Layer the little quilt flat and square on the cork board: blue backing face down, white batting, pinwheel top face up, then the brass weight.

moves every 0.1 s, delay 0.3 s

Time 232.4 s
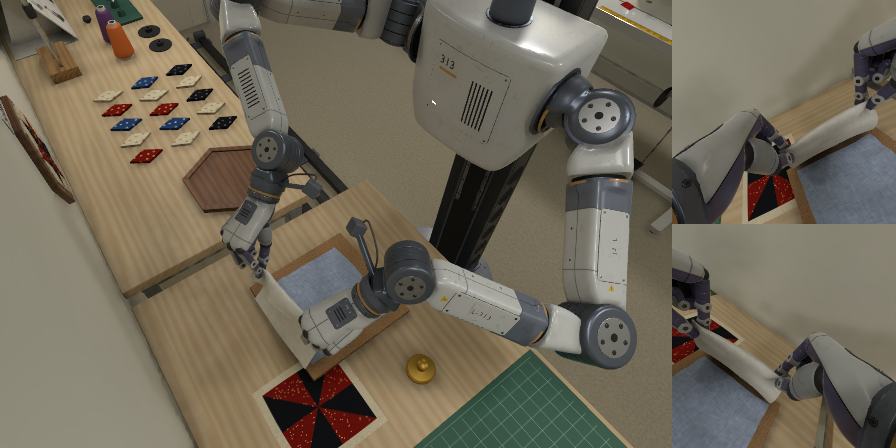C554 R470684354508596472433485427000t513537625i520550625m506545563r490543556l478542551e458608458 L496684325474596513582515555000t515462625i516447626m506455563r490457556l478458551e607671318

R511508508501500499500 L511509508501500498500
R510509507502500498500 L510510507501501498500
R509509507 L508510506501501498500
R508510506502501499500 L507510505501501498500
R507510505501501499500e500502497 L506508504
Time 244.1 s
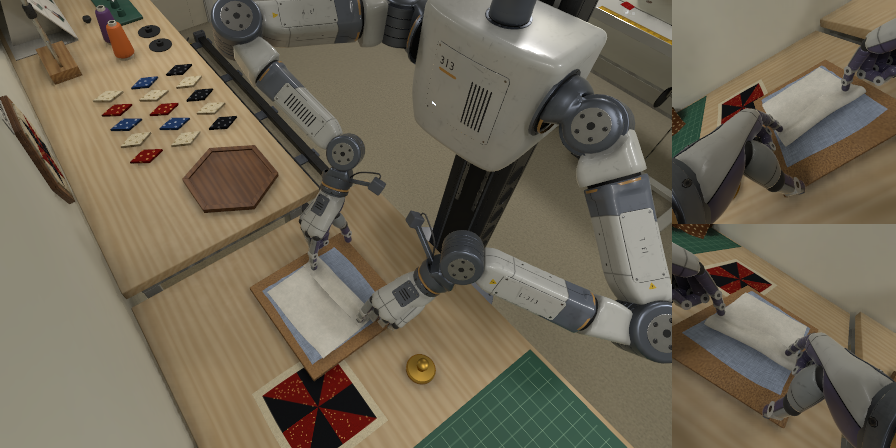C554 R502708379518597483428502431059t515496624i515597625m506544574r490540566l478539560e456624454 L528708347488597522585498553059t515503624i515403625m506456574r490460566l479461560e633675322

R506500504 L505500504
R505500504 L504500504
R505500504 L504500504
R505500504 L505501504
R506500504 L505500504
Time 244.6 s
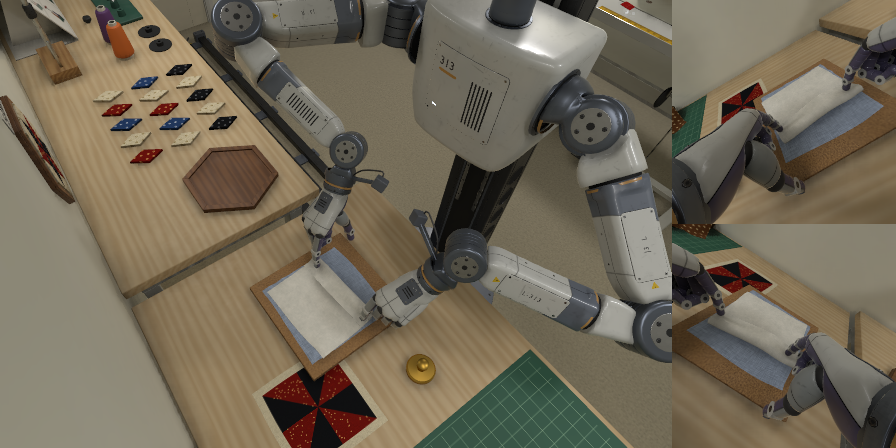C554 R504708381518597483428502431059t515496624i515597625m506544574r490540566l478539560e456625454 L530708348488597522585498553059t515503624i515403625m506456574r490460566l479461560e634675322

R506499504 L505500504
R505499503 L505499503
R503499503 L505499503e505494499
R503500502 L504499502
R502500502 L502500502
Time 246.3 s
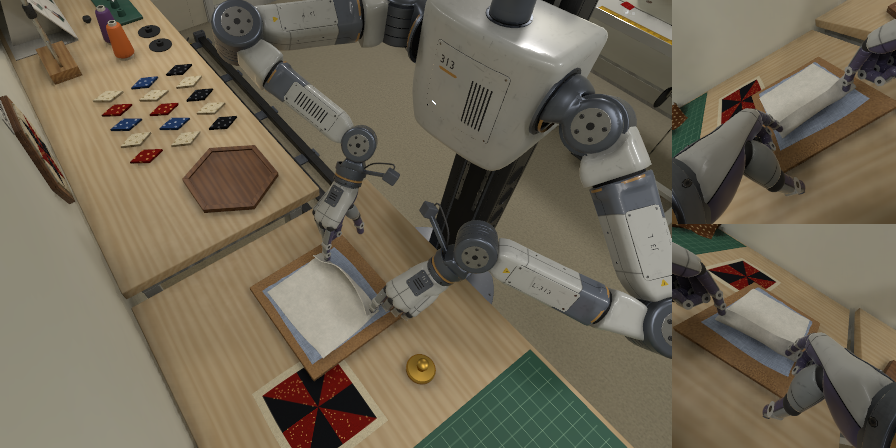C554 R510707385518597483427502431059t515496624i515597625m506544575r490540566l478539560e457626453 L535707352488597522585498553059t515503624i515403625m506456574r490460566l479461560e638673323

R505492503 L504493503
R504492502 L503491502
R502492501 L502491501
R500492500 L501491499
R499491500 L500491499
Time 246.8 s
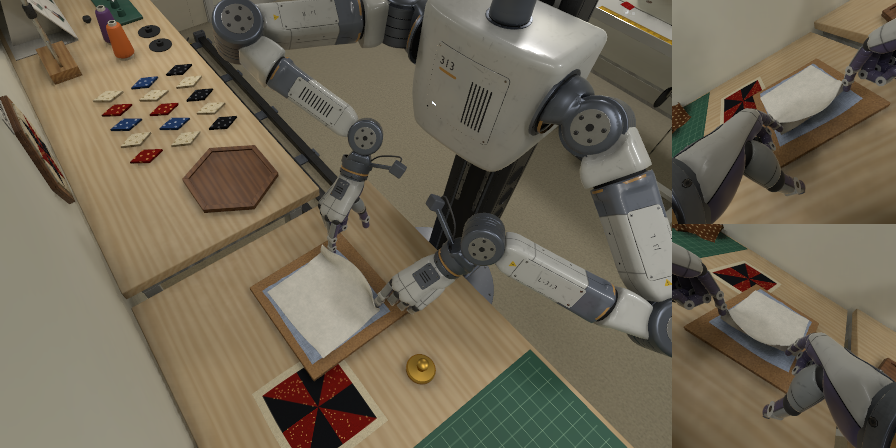C554 R513703387518597483427502431059t515496624i515597625m506544575r490540566l478539560e457624452 L538703354488597522585498553059t515503624i515403625m506456574r490460566l479461560e639672322

R499491500 L500490499
R499491500 L500490499
R499491499 L499491499
R499493499 L499493500
R500494499 L499495500
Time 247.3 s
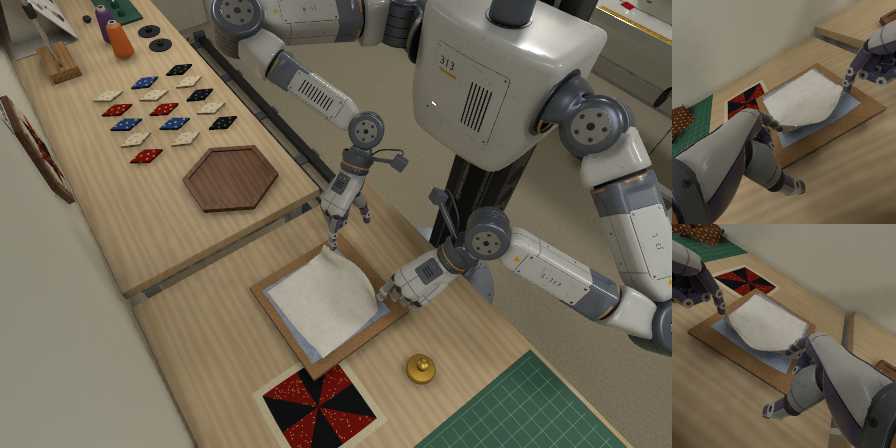C554 R512699387518597483428502431059t515496624i515597625m506544575r490540566l478539560e457621453 L538699354488597522585498553059t515503624i515403625m506456574r490460566l479461560e638670321

R500496499 L499496500
hold
hold
hold
R496500497t500512500i500487500 L497499498500501500500t500488500i500513500
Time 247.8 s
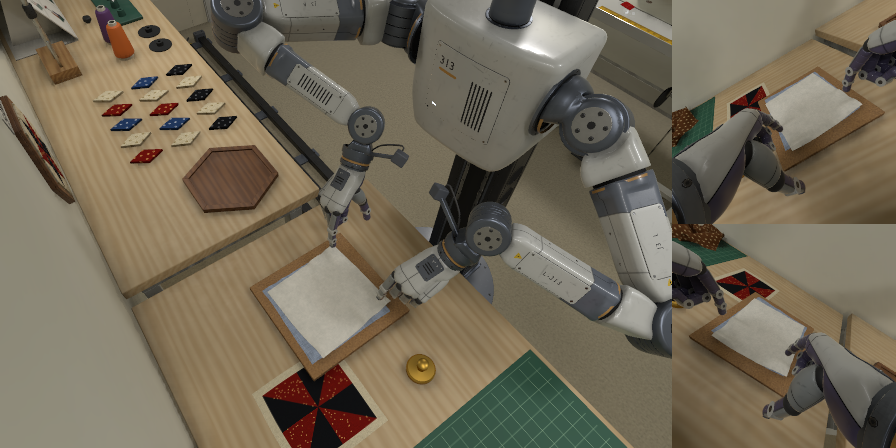C554 R512697386518597483428502431059t515496624i515597625m506544575r490540566l478539560e457619454 L537696354489597522585498553059t515503624i515403625m506456574r490460566l479461560e637670320

R493500494 L493499495
R488500490t500511500i500488500 L487500491500501501500t500489500i500512500
R485500487t500510500i500487500 L484501489500502501500t500490500i500512500
R483500484499500501500t500511500i500488500e500495502 L482501488t500490500i500512500
R482500484t500510500i500488500 L482500488t500490500i500512500
R482501486t500509500i500488500 L482501488499501501500t500491500i500512500
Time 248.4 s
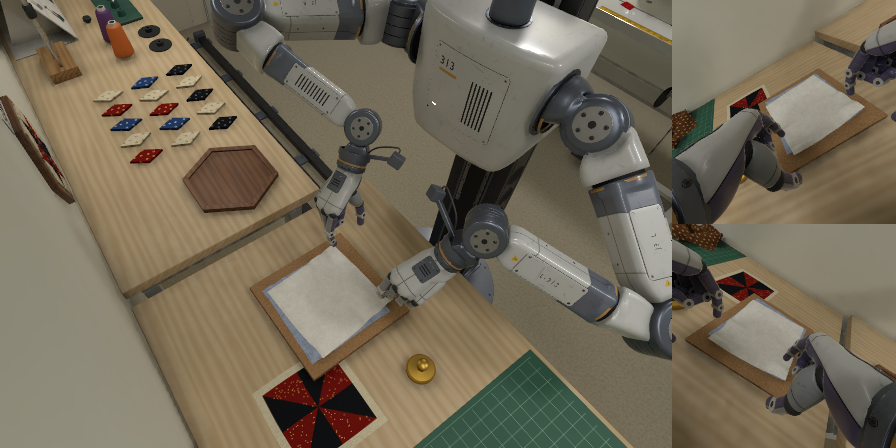C554 R509697384518597483428502431039t515509625i515582625m506544575r490540566l478539560e457618455 L534696351488597522585499552039t515491625i515418625m506456574r490460566l479461560e634670320

R482502487t500509500i500488500 L482501488t500491500i500512500
R483502487t500510500i500495500 L483502488t500490500i500506500
R483501486499501501500t500511500i500496500 L483502488500501500500t500489500i500504500
R483501485t501504499i501495499m500500499r500500499l500500499 L484503488t500496499i501506499
R484502485t500504500i500498500m499500500r499500500l501500500 L483502488t500497500i500502500
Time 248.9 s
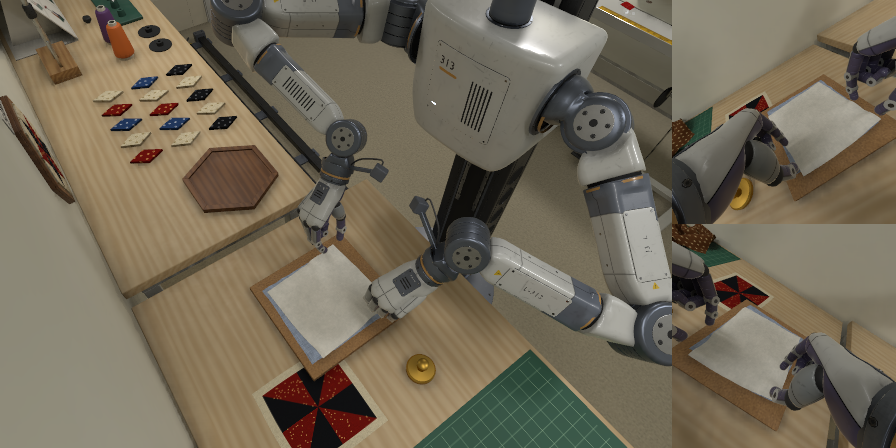C554 R500697376518597483428501431012t515526625i515562625m507544575r490540566l478539560e457617456 L524697345488597522587500550012t515474625i515438626m506456574r490460566l479461560e628672319

R483502485t500504499i500496499 L483503488t500496499i500504499
R483503485t500509498i501493498m500500498r500500498l500501498e501497497 L482502488t501490497i501508497m500500498r500499498l500500498
R482503485t500502500i500498500m501500500r501500500l500501500 L482503487t500499500i500498500m500501500r500500501l500501500e487499499
R482505485t500498501i500504501m500500501r500500501l500500501 L482505487r500500501l500500501
R483506486i499505501m500500501 L483506487i499494502m500500501l500500501
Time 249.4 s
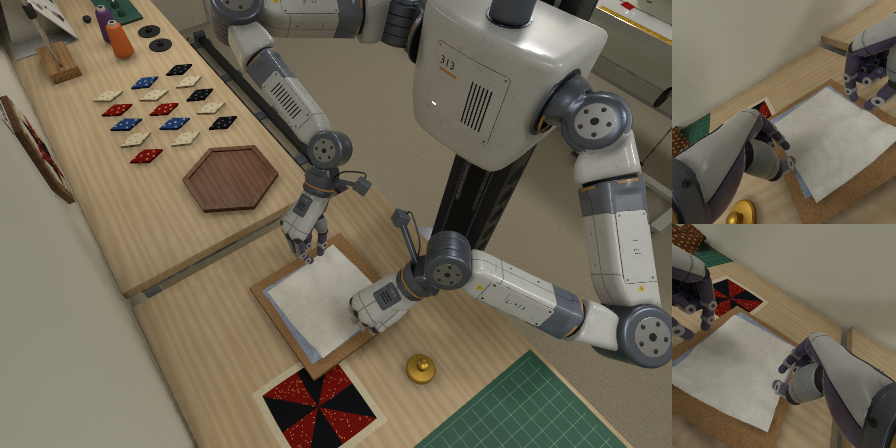C554 R491698368517597482427500432000t515536624i516556624m506544574r490540565l479539559e457617455 L516698339488597522587499549000t515464623i516445624m506456573r490460565l479461559e621673319

R483507487 L483507488
R483507488 L484507488
R483507488 L483507488
R484509489 L484509489
R484511489 L485510489
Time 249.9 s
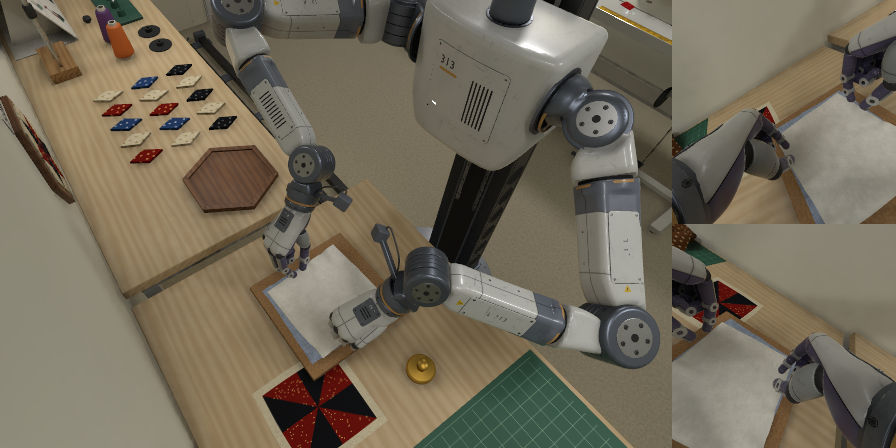C554 R484701362517597482427500432002t515534625i516559625m506544574r490540566l479539560e457618453 L508700333488597522587499549003t515466624i516440626m506456574r490460566l479461560e614674319

R489513492 L489512492
R493514494 L492512495
R498512497 L496511498
R499509499500500500500 L499509499
R500505500
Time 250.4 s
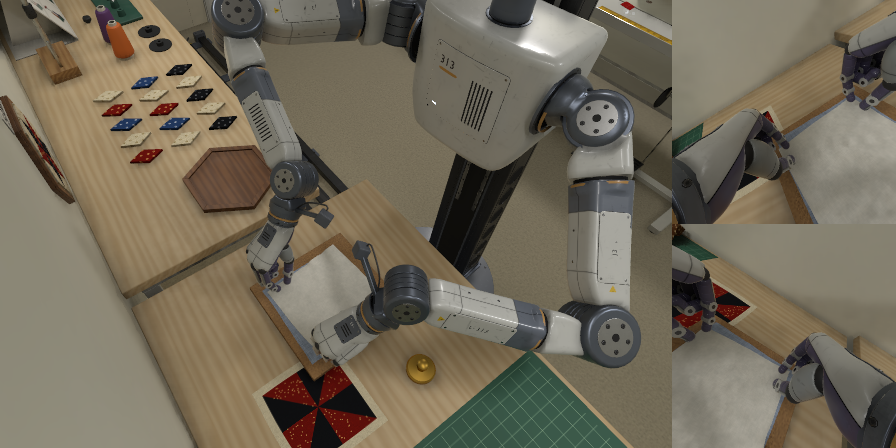C554 R477707357517597482427500432002t515534625i516559625m506544574r490540566l479539560e458621451 L501706328488597522587499549003t515466624i516440626m506456574r490460566l479461560e610675320

hold
hold
hold
R500501500 L500501500
L500503500
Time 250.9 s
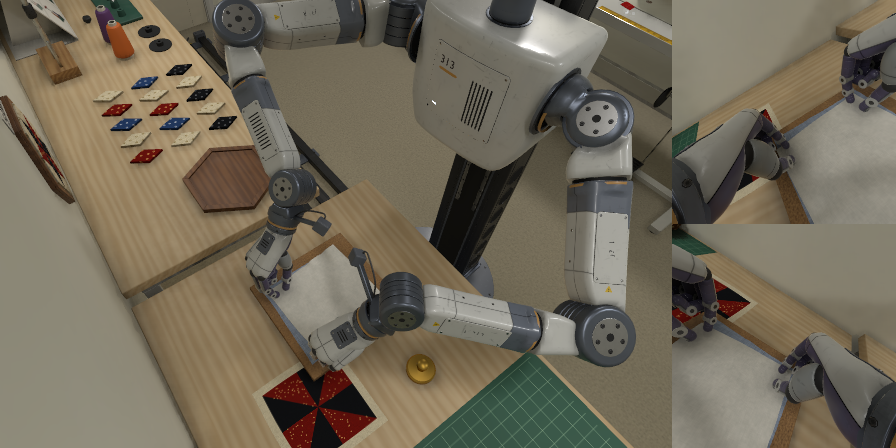C554 R476709357517597482427500431002t515534625i516559625m506544574r490540566l479539560e458623450 L501708328488597522587500549003t515466624i516440626m506456574r490460566l479461560e610676321

R500502500
hold
L498501499
R499502501 L496501499
R498502501i500501501 L495500498
L496500499
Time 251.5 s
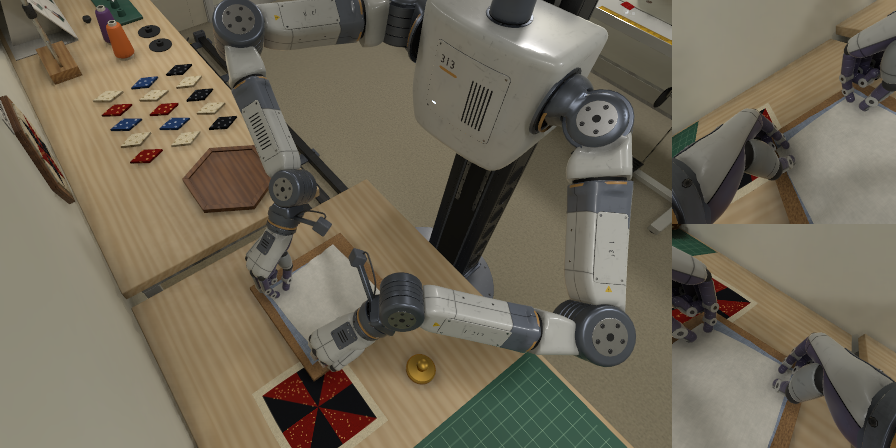C554 R476709357517597482427500432002t515534625i516559625m506544574r490540566l479539560e458623450 L501709328488597522587500549003t515466624i516440626m506456574r490460566l479461560e610676321

R498501500 L497500499
Rt498500499
Ri499502500
hold
hold
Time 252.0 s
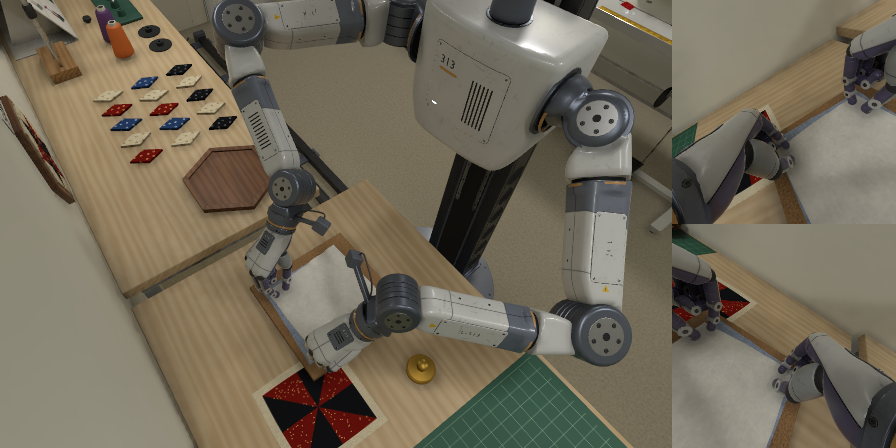C554 R476709357517597482427500431002t515534624i516559626m506544574r490540566l479539560e457623450 L499709327488597522587500549003t515466624i516440626m506456574r490460566l479461560e608676321

Ri499502500
hold
R500497501t501503499i501496499r500500499l500500499
R501491501t501508498i501491497m500500497r500500497l500500497
R502486502t501512496i502487495l501500497
R504484503t501509497m500500497r500500497l501501497
R508487505i501494498m500500497r500500497l501501497
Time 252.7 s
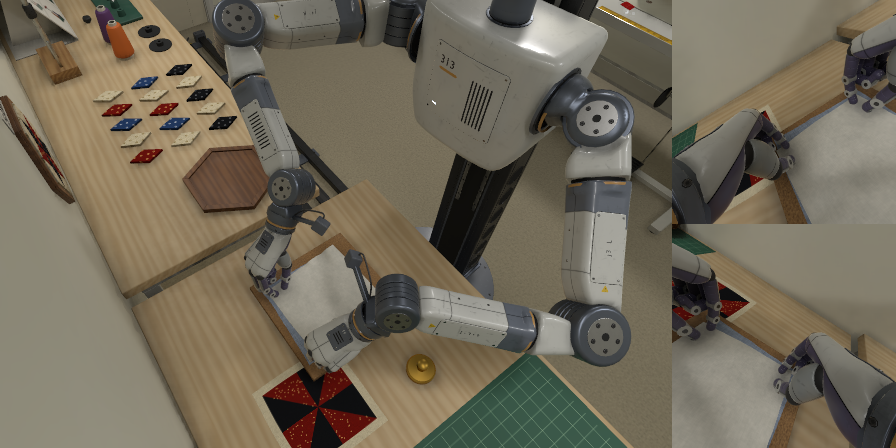C554 R476708357517597482427500432000t515537623i516555624m506544573r490540565l478539559e457623451 L499709327488597522587500549003t515466624i516440626m506456574r490460566l479461560e608676321

R513489507t500496502i499505502m500500503r500500503l500500503
R518492511t500493503i499508503m500500502r500500502l500500502
R522493514t500494502m500500502r500500502l500500502e500494503
R526495515m500500502r500500502l500500501
R529496515t500499500
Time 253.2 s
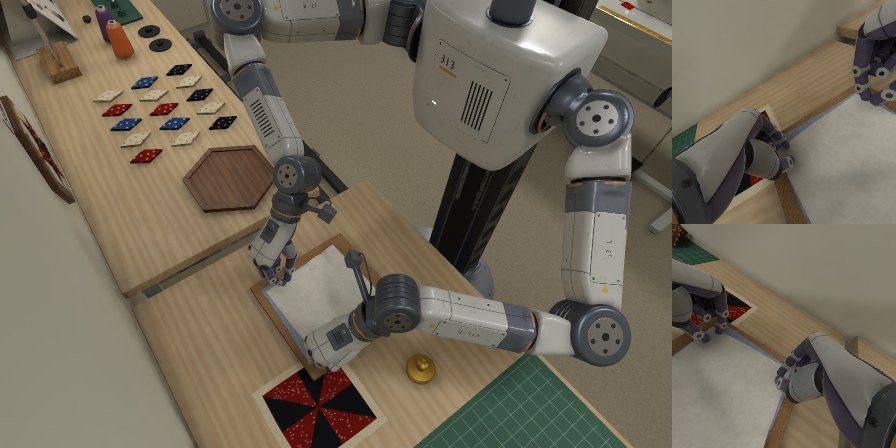C554 R481702360517597482427500432000t515537624i516556624m506544573r490540564l479540558e457619453 L499709327488597522587500549003t515466624i516440626m506456574r490460566l479461560e608676321

R529497515r500500501
R529498515
R527499513
R525499510
R525499507e504500488
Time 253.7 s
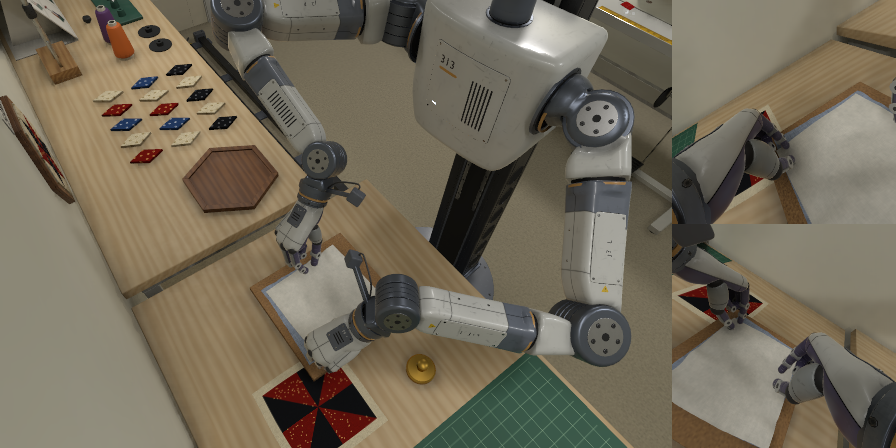C554 R495700368517597482427500432003t515534624i516559626m506544575r490540566l478540559e457619453 L499709327488597522587500549003t515466624i516440626m506456574r490460566l479461560e608676321

R526500504
R528501501
R530501497
R530501494
R529500491
